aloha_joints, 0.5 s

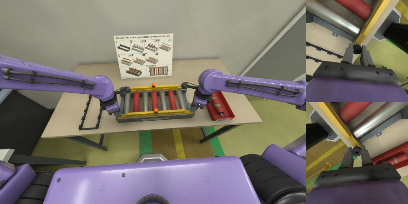R joints 136 65 42 132 -53 -90 -162, 382 -244 122, 0 0 -100, 92 -40 0, 26. L joints 156 21 23 130 -31 -49 172, 380 167 122, 0 0 -100, -95 -33 0, 25. Torso joints 760. Base. Head -4 57. Camera 120 -5 612, 54 -3 -84, -6 -100 0
[2.717, 0.359, 0.408, 2.273, -0.533, -0.851, 2.996, 0.27, 2.373, 1.140, 0.741, 2.297, -0.922, -1.570, -2.835, 0.27, 0.760, 0.000, 0.000, 0.000, -0.065, 1.000]

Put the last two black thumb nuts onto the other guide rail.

[2.697, 0.284, 0.373, 2.276, -0.514, -0.753, 2.934, 0.00, 2.331, 1.134, 0.729, 2.300, -0.983, -1.525, -2.837, 0.00, 0.760, 0.000, 0.000, 0.000, -0.065, 1.000]
